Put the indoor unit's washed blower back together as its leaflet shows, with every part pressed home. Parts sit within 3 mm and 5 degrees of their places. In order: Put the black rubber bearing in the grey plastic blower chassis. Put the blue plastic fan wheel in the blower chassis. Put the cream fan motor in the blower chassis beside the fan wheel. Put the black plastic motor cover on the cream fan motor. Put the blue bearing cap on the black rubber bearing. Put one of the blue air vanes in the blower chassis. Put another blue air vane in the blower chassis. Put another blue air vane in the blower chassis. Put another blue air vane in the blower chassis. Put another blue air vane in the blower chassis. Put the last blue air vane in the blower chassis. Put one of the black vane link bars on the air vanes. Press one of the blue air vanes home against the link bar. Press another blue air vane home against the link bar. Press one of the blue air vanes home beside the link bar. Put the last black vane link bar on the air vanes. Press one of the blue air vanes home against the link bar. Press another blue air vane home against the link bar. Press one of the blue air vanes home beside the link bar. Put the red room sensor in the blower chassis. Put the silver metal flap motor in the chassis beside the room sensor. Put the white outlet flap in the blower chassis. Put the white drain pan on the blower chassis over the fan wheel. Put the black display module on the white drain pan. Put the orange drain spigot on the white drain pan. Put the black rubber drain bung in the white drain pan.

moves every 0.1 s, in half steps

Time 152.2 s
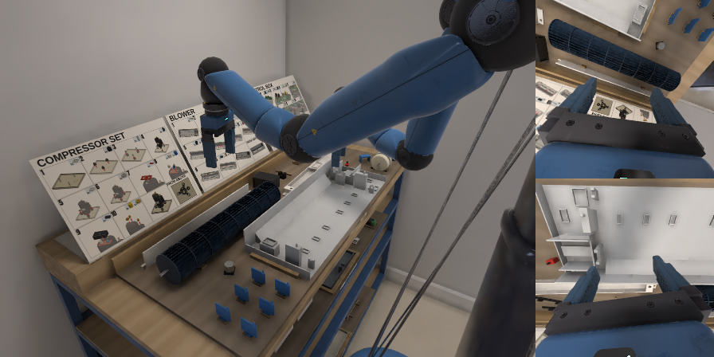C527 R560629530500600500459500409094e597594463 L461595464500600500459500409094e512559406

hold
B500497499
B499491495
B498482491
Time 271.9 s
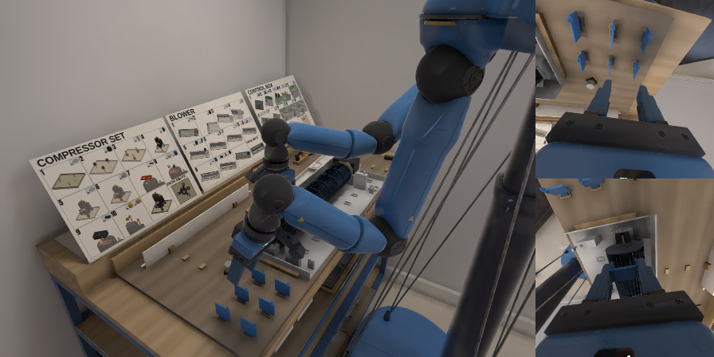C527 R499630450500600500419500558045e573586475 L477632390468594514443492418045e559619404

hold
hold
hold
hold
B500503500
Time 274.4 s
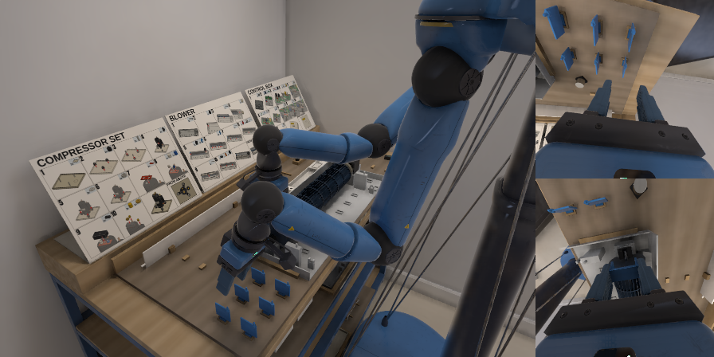C527 R494632443500600500419500558045e569586469 L472632384468594514443493418045e555618397

R502510503
R500510500
R499510498
R502510499
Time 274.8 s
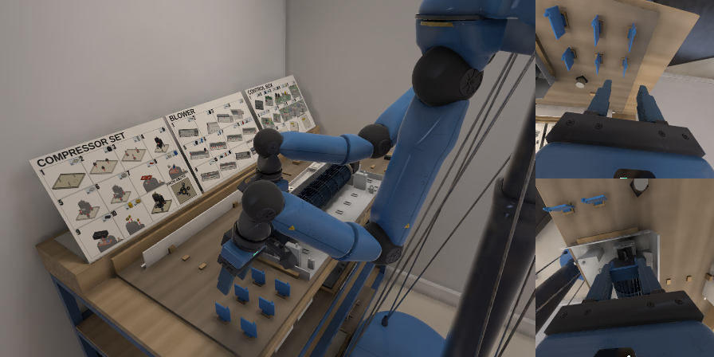C527 R494635443500600500419500558045e569586469 L472632384468594513443492418045e555618397

R502510499
R500510500
R500510500
R500510500
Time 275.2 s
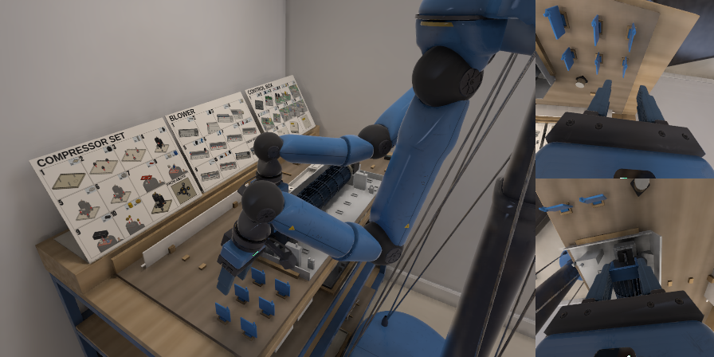C527 R494637443500600500419500558045e569587469 L472632384468594513443492418045e555618397

R503512500
R501512502
R500512500
R500510500
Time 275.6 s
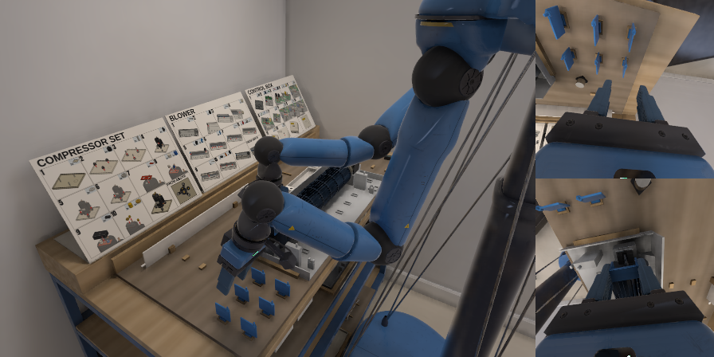C527 R494640443500600500419500558045e570587469 L472632384468594513443492418045e555618397

R500510500
R501508502
R501504502
hold
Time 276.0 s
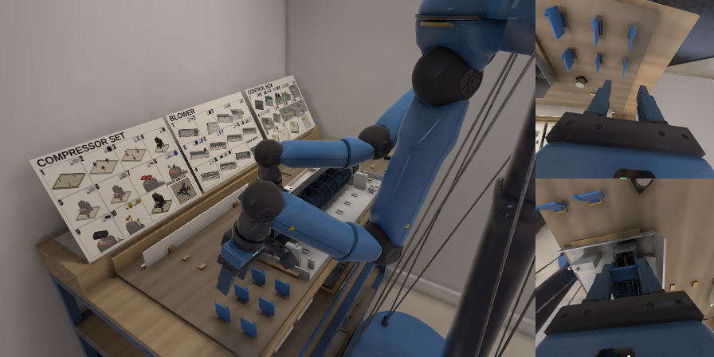C527 R494642444500600500419500558045e570587469 L472632384468594513443492418045e555618397

hold
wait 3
R499502498
R498506497
R498508497
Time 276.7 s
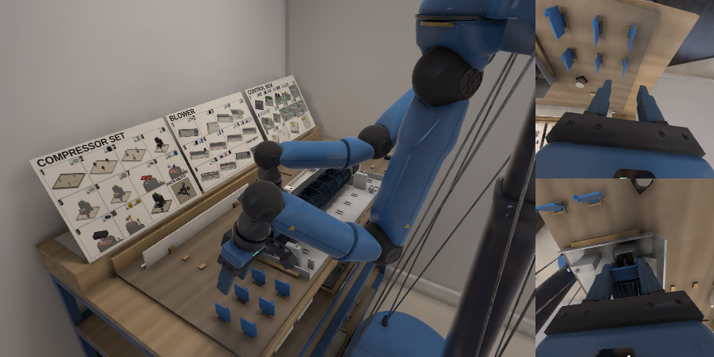C527 R494643443500600500419500558045e570587469 L472632384468594513443492418045e555618397

R498510497
R497510500
R498510501
R500510500
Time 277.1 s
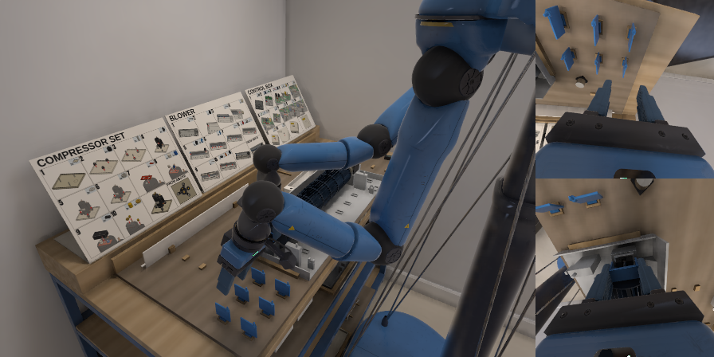C527 R493645443500600500419500558045e569586469 L472632384468594513443492418045e555618397

R500510500
R500508500
R500508500
R500508500
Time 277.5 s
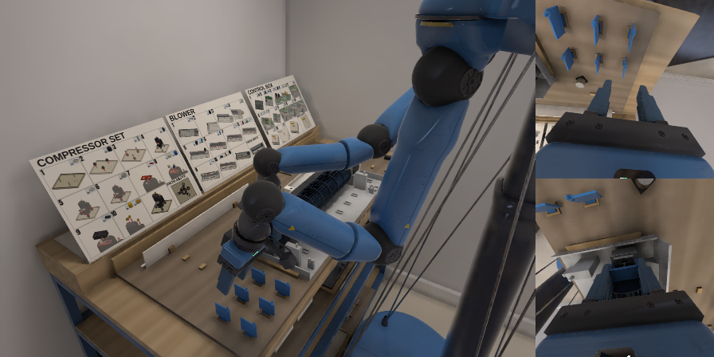C527 R493648443500600500419500558045e569586469 L472632384468594513443492418045e555618397

hold
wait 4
R500500500
R500502500
R498504501
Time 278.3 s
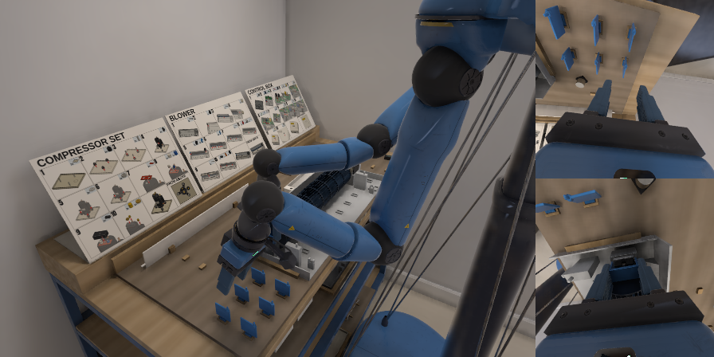C527 R493648443500600500419500558045e569586469 L472632384468594513443492418045e555618397

R500504500
R501504502
R501506502
R502506499
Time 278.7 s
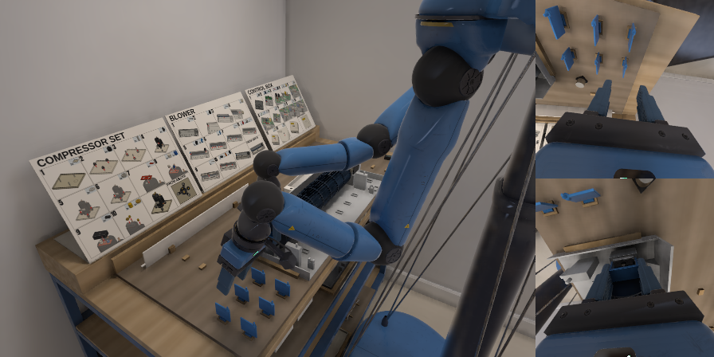C527 R493649443500600500419500558045e569586469 L472632384468594513443492418045e555618397

R500504497
R500504500
R500504500
R501506502
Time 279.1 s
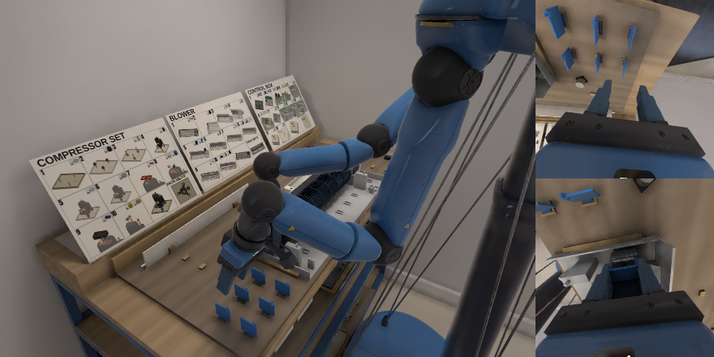C527 R493650443500600500419500558045e569586469 L472632384468594513443492418045e555618397

hold
R501508502
R501510502
R501512502
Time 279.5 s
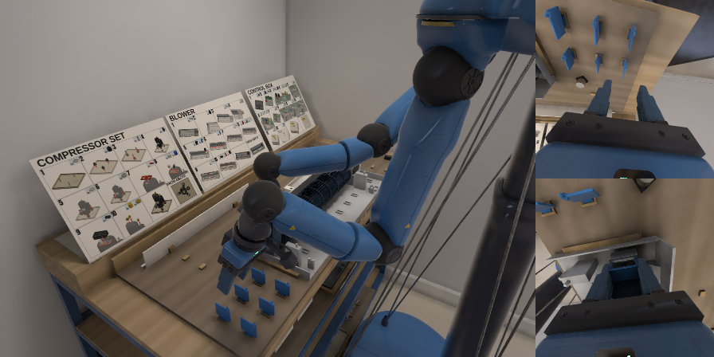C527 R493650443500600500419500558045e569586469 L472631384468594513443492418045e555618397

R500516500
hold
R498500501
R500500500
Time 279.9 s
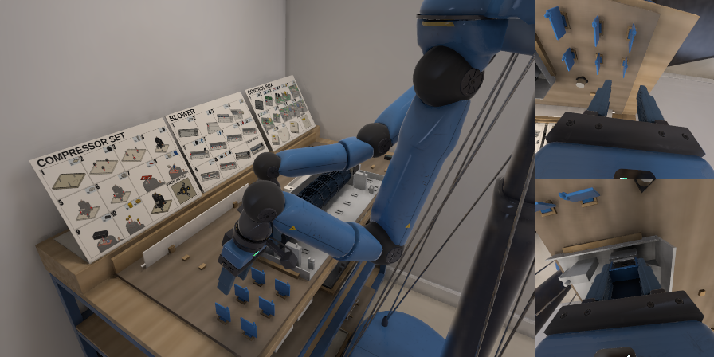C527 R493650443500600500419500558045e568585469 L472632384468594513443492418045e555619397

hold
hold
hold
hold
R500502500500500500514
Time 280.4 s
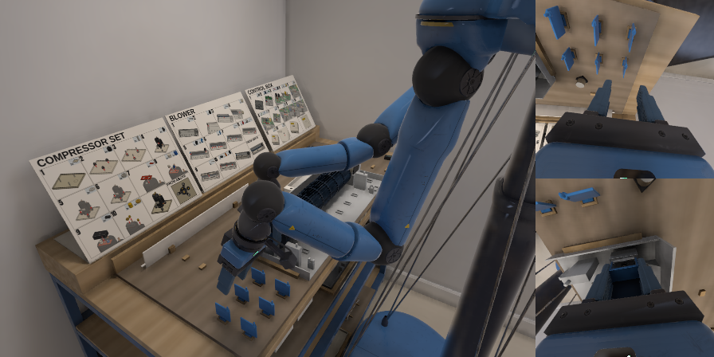C527 R493650443500600500419500558045e569586469 L472632384468594513443492418045e555618397

R500502500500500500513
hold
hold
hold
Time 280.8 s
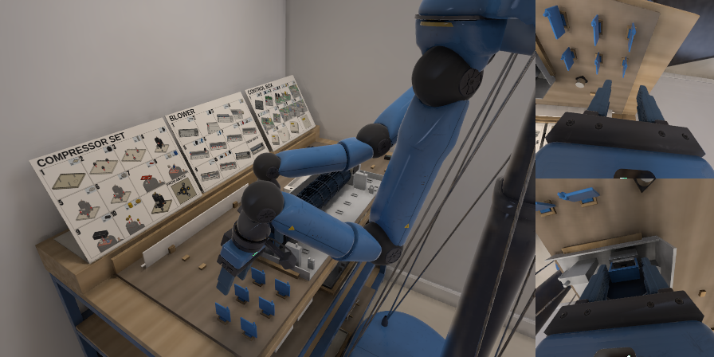C527 R493651443500600500419500558058e569586469 L472632384468594513443492418045e555618397

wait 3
R500498500
R500494500
R500488500e500488500 L500502500e507490503
R500482500e500478500 Le512482504
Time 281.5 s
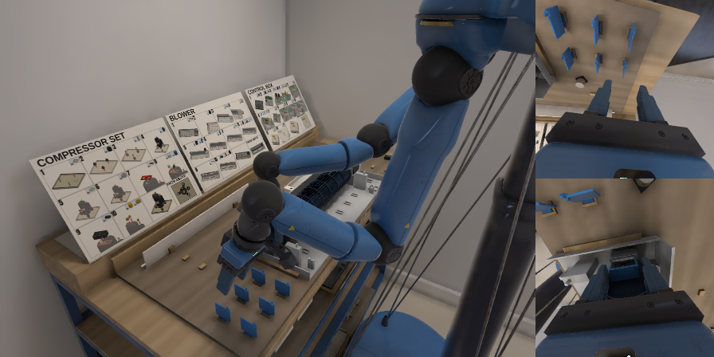C527 R493649443500600500419500558058e569585469 L472632384468594514443493418045e555618397

R500476500e500474500 Le513476505
R503472500e501472502 Le515474504
R502466499e500466500 Le516468506
R500464500e500462500 Le516466506
